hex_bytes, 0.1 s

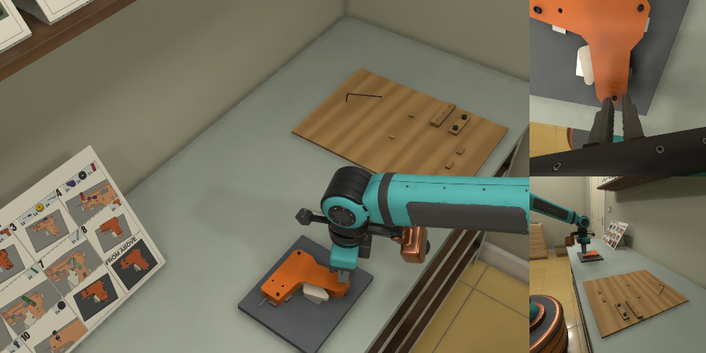R 119 995 678, 1 100 1, 22 -1 98, 12. Camera 1060, -3 73 69, 100 4 0

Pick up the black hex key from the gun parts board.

81C92F7D0800800800DC9
